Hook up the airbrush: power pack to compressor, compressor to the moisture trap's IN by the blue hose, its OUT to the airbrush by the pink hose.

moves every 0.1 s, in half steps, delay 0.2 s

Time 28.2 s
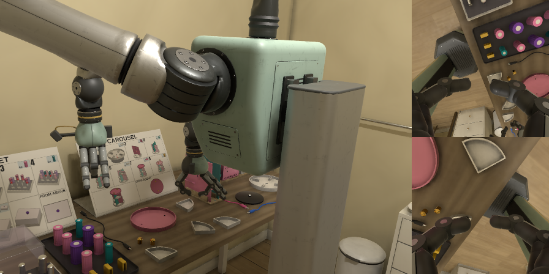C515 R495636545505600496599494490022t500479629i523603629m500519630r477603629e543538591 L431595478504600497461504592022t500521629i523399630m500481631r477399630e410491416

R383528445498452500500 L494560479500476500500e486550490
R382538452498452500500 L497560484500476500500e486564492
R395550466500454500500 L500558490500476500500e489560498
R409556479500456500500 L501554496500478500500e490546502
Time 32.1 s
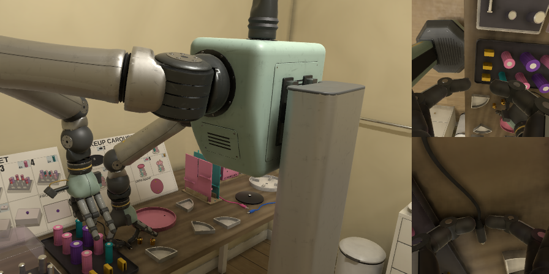C515 R442677530511599503580489558011t500485628i523601631m500514631r477601631e492558537 L428625471506600499429506570022t500521629i523399630m500481631r477399630e405515412

Rt500504501m500495500
R504500501t500499500i500501499m500497498r500501499
Rt500504498i500499501m500490494r500499501
Rt500508495i500496504m500485490r500496504
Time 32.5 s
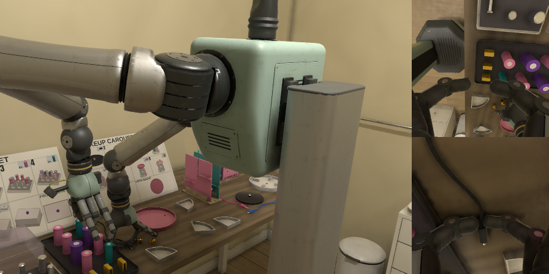C515 R442677530511599503580489558004t500489628i523601631m500510631r477601631e492559537 L428624471506600499429505570022t500521629i523399630m500481631r477399630e405515412

Ri500493505m500485491r500493505
R504496501t500505497i500493505m500490494r500493505
R504492501t500503499i500494504m500494497r500494504
R504486499t500502500i500495503m500495498r500495503
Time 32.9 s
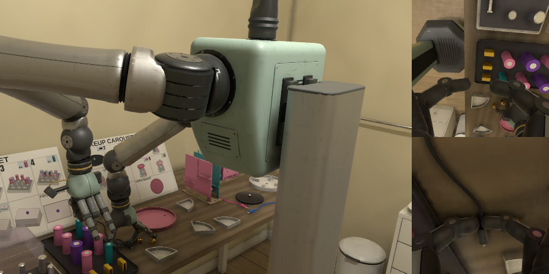C515 R442677530511599504580489558001t500489627i523595635m500508630r477595635e492559537 L428625471506600499429506570022t500521629i523399630m500481631r477399630e405515412

R504478499i500498501r500498501
R504472501i500501499r500501499
R504468501
R504464501
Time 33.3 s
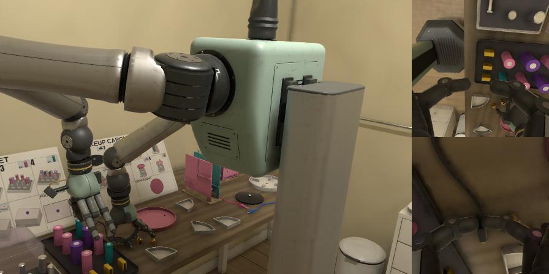C515 R442674530511599504580489558001t500489629i523590638m500508630r477590638e492557539 L428624471506600499429505570022t500521629i523399630m500481631r477399630e405515412

R506466501t500504498m500494497
R504476499i500499501m500493496r500499501
Rt500505497m500492495
Ri500497502m500491495r500497502
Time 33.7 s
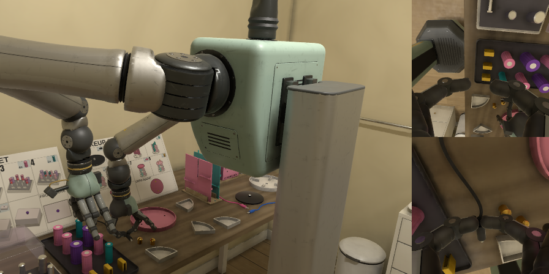C515 R443667530511599504580489558001t500489629i523592637m500508630r477592637e492552544 L428624471506600499429505570022t500521629i523399630m500481631r477399630e405515412

Rt500506497i500497502r500497502
R502496502t500507496i500496502m500490494r500496502
R502480500i500496502m500489493r500496502
R502462500t500508495i500496502m500488492r500496502
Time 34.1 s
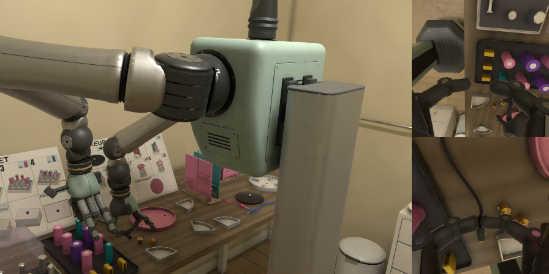C515 R443667530511599504580489558001t500489629i523589639m500508631r477589639e492551545 L428624471506600499429505570022t500521629i523399630m500481631r477399630e405515412

R504446497
R503434495t500509495i500497502m500486491r500497502
R504420497
R504408497t500510494i500496502m500485490r500496502
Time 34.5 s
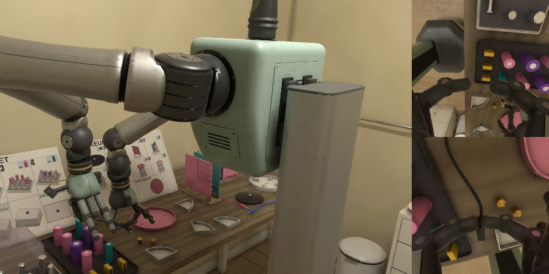C515 R443658530511599504580489558001t500489629i523585641m500508631r477585641e492546548 L428624471506600499429506570022t500521629i523399630m500481631r477399630e405515412

R504404497i500496502m500484489r500496502e501430520
R506406497e496418511
R506404497i500497502r500497502e499412506
R508408497e501422506
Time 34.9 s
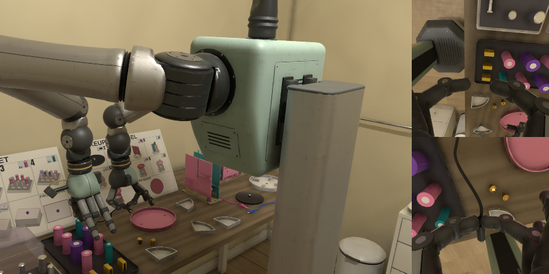C515 R443638529511599504580489558001t500489629i523581643m500508631r477581643e493534554 L428624471506600499429506570022t500521629i523399630m500481631r477399630e405514412

R504406497500512498500e505420503
R502404498500524500500e509426503
R506406499500538500500e513430502
R510404500500552500500e519428505
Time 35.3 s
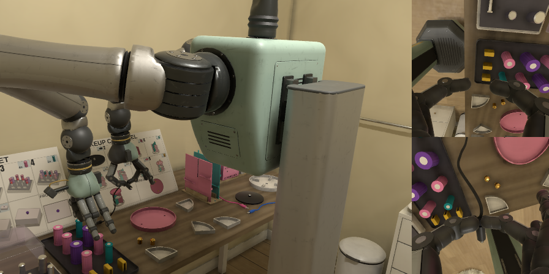C515 R443618529511599503584489553001t500489629i523579645m500508631r477579645e494515556 L428625471506600499429506570022t500521629i523399630m500481631r477399630e404514412

R521408504498568500500e531430517
R536416510498580500500e544440531
R554440519498588500500e555464549
R565462525500594500500e567476559
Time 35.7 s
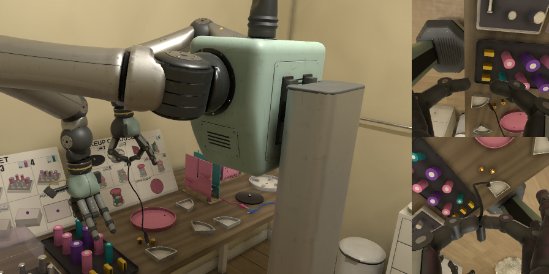C515 R446598529511599498599490514001t500489629i523578645m500508631r477579645e499499559 L428624471507600499429506570022t500521629i523399630m500481631r477399630e404514412

R568482527500594500500e567496559
R563492524500594500500e565514560
R557498523500594500500e562522554
R548500520500594500500e559522547
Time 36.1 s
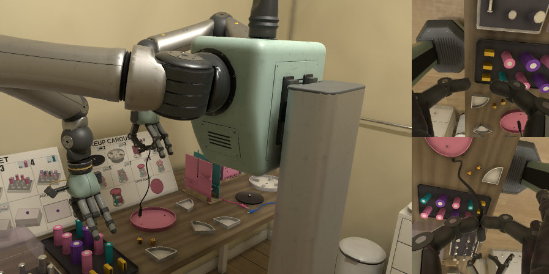C515 R460591535505599491579491440001t500489629i523578645m500508631r477579645e517494575 L428624471506600499429505570022t500521629i523399630m500481631r477399630e404514412

R544502517500594498500e554522539
R541500513500592498500
R541502513502592500500e543512525
R541502513502596500500e544494519
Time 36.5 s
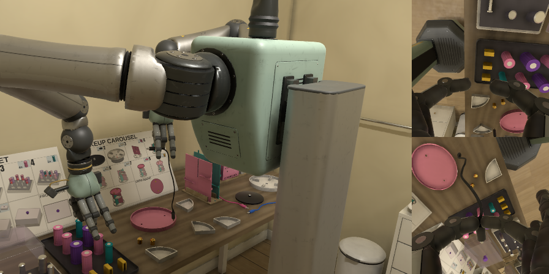C515 R469592538499599490522490403001t500489629i523578645m500508631r477579645e530499584 L428624471506600499429506570022t500521629i523399630m500481631r477399630e404514412

R541502513500594500500e539492512
R539502514500594500500e535504512
R539502514502594498500e529510513
R539502514502594498500e523488504
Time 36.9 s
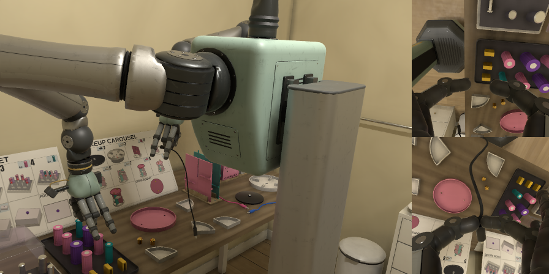C515 R477592541493600493461491408001t500489629i523578645m500508631r477579645e537498587 L428624471506600499429506570022t500521629i523399630m500481631r477399630e404514412

R539502514500592498500e522480500
R537500512500590500500
R536500510500588500500
R532500511500580498500e510490498
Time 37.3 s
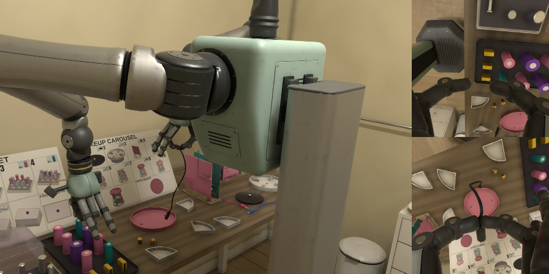C515 R485593545492600499411492455001t500489629i523578645m500508631r477578645e543496588 L428624471506600499429506570022t500521629i523399630m500481631r477399630e404514412

R524500510502566498500e503472493
R519500507502552500500e501486496
R517500503500538500500e506498501
R514500502500526500500
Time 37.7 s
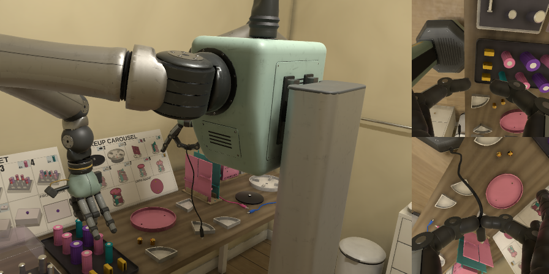C515 R491593547494600505401493513001t500489629i523578645m500508631r477578645e547494588 L428624471506600499429506570022t500521629i523399630m500481631r477399630e404514412

R508500501500512500500
hold
R502498500
R502498500500500500500
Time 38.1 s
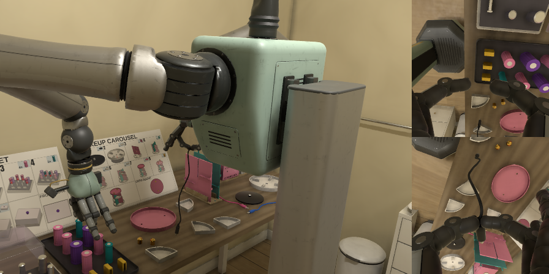C515 R492594548494600505403493525001t500489629i523578645m500508631r477578645e547494589 L428624471506600499429506570022t500521629i523399630m500481631r477399630e404514412

hold
R504498497
hold
hold
